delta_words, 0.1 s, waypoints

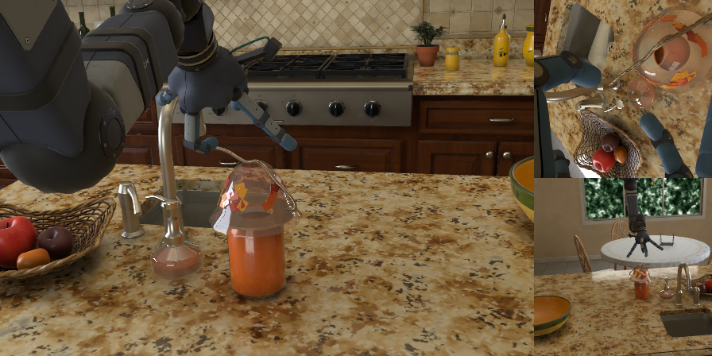R -72 210 834, 14 77 62, -50 60 -63, 55, tips 0 -36 137, 109 0 134, 0 35 138, -111 0 133. Base. Camera 1411, -2 33 94, 100 5 0

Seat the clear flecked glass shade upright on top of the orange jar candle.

R left 3 up 19 near 9 tipaway 4 open 3t500498501i505500495m500502502r496500496 B500500500
